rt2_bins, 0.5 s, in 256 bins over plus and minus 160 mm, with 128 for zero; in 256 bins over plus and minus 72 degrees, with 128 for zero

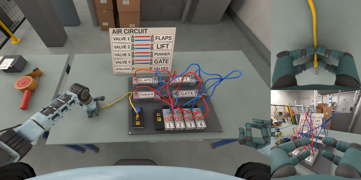R 285 -427 1057, 89 45 -10, 45 -89 -1, 26, tips 19 -21 109, 19 21 109, -19 21 109, -19 -21 109. L 444 245 813, 2 -8 -100, -98 -22 0, 0, tips 19 7 110, 19 -8 110, -19 -11 107, -19 11 107. Base. Head 0 57. Camera 122 -2 1540, 54 0 -84, 0 -100 0

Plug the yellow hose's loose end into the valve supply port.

0 128 128 128 128 128 128 197 128 128 128 128 128 128 128 128 128 128 128 128 130 148 134 123 152 121 255 128 128 128 128 128 128 128 128 128 128 128 128 128 128 128 128 128
